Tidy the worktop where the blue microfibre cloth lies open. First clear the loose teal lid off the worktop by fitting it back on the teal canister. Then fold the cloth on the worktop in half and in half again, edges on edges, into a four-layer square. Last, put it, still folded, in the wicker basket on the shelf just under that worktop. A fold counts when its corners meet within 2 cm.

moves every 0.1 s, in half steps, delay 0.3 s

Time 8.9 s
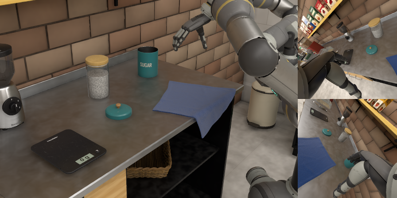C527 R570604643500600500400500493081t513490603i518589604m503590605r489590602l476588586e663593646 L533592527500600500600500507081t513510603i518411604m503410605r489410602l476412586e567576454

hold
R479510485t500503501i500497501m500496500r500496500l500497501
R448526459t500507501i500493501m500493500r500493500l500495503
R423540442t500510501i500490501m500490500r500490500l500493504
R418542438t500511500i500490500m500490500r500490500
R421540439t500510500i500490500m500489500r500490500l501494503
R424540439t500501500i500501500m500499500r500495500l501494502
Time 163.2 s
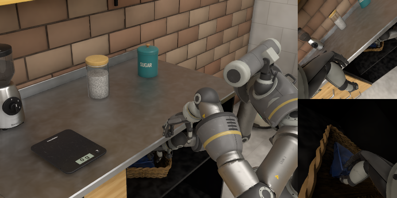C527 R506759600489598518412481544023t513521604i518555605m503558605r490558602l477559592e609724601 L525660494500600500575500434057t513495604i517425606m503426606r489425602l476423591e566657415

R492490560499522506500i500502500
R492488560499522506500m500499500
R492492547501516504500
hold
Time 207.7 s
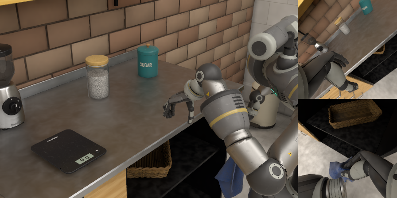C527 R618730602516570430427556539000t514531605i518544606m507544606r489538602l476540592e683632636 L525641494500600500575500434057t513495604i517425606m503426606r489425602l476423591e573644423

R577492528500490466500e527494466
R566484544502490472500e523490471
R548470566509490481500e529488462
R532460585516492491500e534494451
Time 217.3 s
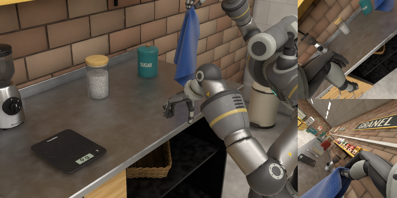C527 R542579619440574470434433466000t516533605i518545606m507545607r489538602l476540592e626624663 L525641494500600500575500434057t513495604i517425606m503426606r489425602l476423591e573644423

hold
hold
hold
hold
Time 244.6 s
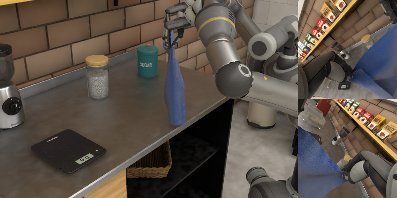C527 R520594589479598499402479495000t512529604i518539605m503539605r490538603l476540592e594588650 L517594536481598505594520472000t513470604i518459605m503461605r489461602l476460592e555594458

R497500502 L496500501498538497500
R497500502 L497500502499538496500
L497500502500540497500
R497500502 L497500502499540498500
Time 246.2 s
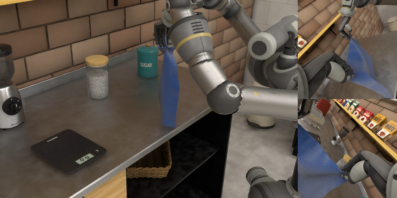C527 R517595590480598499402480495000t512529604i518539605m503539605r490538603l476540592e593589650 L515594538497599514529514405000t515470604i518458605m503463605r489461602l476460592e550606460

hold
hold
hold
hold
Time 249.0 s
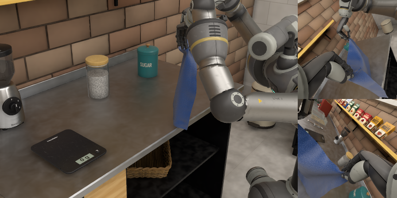C527 R538597589479598499402479495000t512529604i518539605m503539606r490538603l476540592e601594655 L535596537497599513523514404000t515470604i518458605m503463605r489461602l476460592e552610453

R434566504500498493500 L436566504496506498500
R441560503499500496500 L442562505496506498500
R442558502499500496500 L442560502496506501500
R440562502501500494500 L440564502496506501500
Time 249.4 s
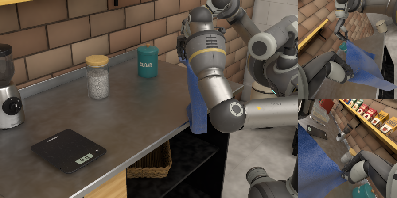C527 R535607589483599499402483495000t512529604i518539605m503539605r490538602l476540592e601598656 L533607537498599512517512402000t515470604i518458605m503463605r489461602l476460592e551617452

R438564503501500494500 L438564503497504500500
R441562503499500496500e470508492 L439564505497502500500
R441560503499500496500e465508489 L441562503496500501500
R439560505501500494500 L441564503496500501500
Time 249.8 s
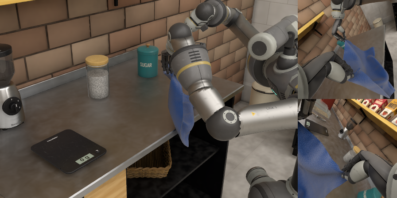C527 R523620590487599499401487495000t512529604i518539605m503539605r490538602l476540592e596599655 L520621538499600509513509401000t515470604i518458605m503463605r489461602l476460592e550624455

R439562505 L441564503
R438560503500500497500 L441564503497500500500
R441560503499500496500 L441562503496500501500
R442556502501502494500 L444560504496500501500
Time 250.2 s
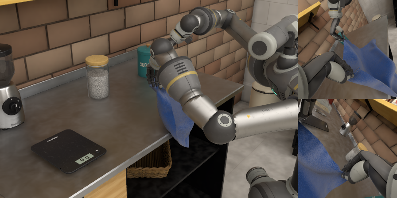C527 R510633591492600500400492494000t512529604i518539605m503538605r490538602l476540592e589600652 L507634539500600506512506401000t515470604i518458605m503463605r489461602l476460592e549630459

R447552501501502494500 L448558503
R454544501 L454554501497500500500
R461540504499500498500 L460548502e495502528
R462534503500500497500 L461546504497500502500e495498528
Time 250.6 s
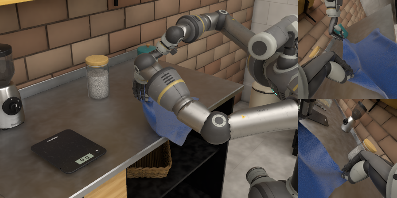C527 R497646591495600500400495495000t512529604i518539605m503538605r490538602l476540592e580600648 L495648539500600504512504401000t515470604i518458605m503463605r489461602l476460592e548634466

R461534501500500497500 L462546503
R461536501500500497500 L462548503497498500500
R465534503500500497500 L464544501
R478520501 L478526501497500500500
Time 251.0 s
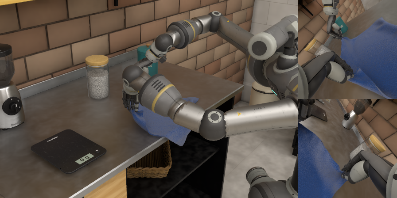C527 R488655592498600500400498495000t512529604i518539605m503538605r490538602l476540592e573601643 L486659540500600502512502401000t515470604i518458605m503463605r489461602l476460592e547635472

R493506500 L493508500
hold
hold
L500502500
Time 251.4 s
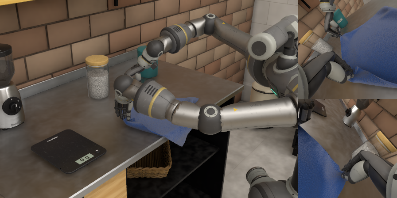C527 R481662592500600500400500495000t512529604i518539605m503538605r490538602l476540592e568602639 L479667540501600500512500401000t515470604i518458605m503463605r489461602l476460592e546635480

hold
hold
hold
hold
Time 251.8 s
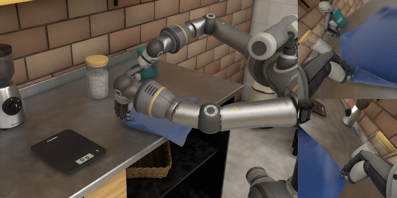C527 R481662592500600500400500495000t512529604i518539605m503538605r490538602l476540592e568602639 L479667540501600500512500401000t515470604i518458605m503463605r489461602l476460592e546635481

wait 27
L500502497t502469484i497518491m501506496r500499500l500499500
L500506493t500485494i499503498m500493500r500493501l498491501
L500508490t498508500i500483501m500477501r499477501l499477501
L500506490t498520501i500479501m500472501r500475500l500476500
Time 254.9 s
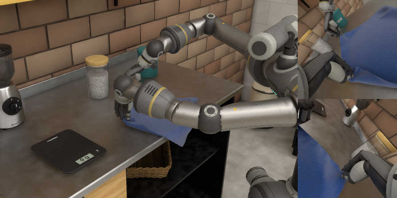C527 R481661592500600500400500495000t512529604i518539605m503538605r490538602l476540592e568602639 L479667540501600500512500401000t515470604i518458605m503463605r489461602l476460592e546635481

L503506490t498524501i499478499m500479500r501484499
L503506488t499514500i499488498r501491499l501493499
L503506473501498502500t500504500i500495499l501496499
L504504460501496502500i500499500
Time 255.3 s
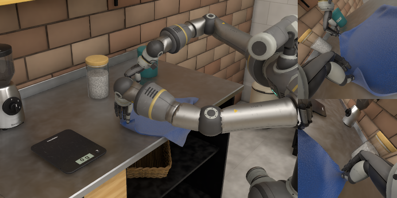C527 R481661592500600500400500495000t512529604i518539605m503538605r490538602l476540592e568602639 L479669538501600500512500401028t513480605i518441607m503439606r489439603l475437593e546636479

L506504451500494500500t500499500
R500500500 L506504451500494500500i500501500
L506502451500494500500
L505502452500494500500
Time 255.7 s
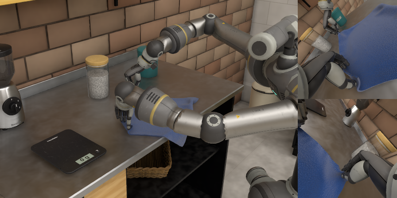C527 R481661592500600500400500495000t512529604i518539605m503538605r490538602l476540592e568602639 L480670532500600500514500401043t513489605i518433605m503433605r489433602l477432592e547638473

L505490459499486498500
L504478468499478498500e510492456
L502462479500470500500
L502458486500466500500
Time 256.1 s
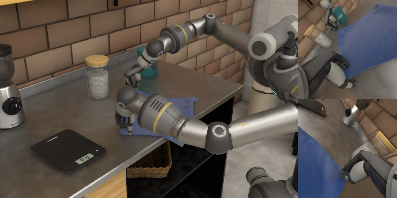C527 R481661592500600500400500495000t512529604i518539605m503538605r490538602l476540592e568602639 L481670521500600500519500402042t513488605i518433605m503433605r489433602l477431592e549641463

L502462496500464500500
L502470499500462500500
L500480503500462500500
L500490503500464500500
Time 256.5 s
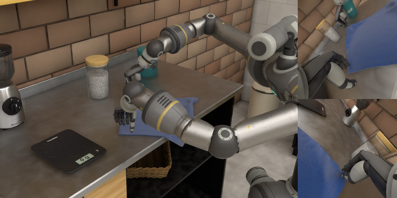C527 R481661592500600500400500495000t512529604i518539605m503538605r490538602l476540592e568602639 L481662517500600500541500409042t513488605i518434605m503433605r489433602l477431592e551639455

L501496504500464500500
L501496504501464502500
L501496504501462502500
L501498504500462500500
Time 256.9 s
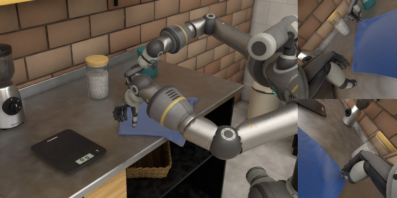C527 R481662592500600500400500495000t512529604i518539605m503538605r490538602l476540592e568602639 L482659518500600500564500423042t513488605i518434605m503433605r489433602l477431592e552637451

L499498506500464500500e498488504
L500498507500464500500
L500496507500462500500
L500498507500462500500
